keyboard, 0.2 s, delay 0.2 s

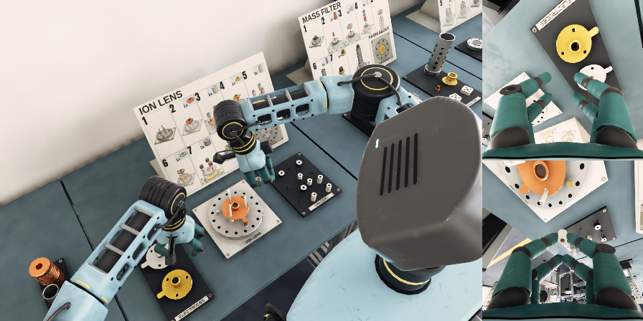R 32 745 554, 35 94 0, 0 0 100, 8, tips 19 -12 131, 19 12 130, -19 6 128, -19 -6 128. L -170 787 382, 0 100 1, -100 0 -3, 32, tips 18 24 131, 19 -24 131, -19 -24 131, -19 23 131. Base. Camera 892, -3 77 63, 100 4 0

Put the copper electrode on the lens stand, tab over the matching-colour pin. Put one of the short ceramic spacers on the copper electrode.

R> a3 f8 s3 x8 L> a2 f11 s4 x1
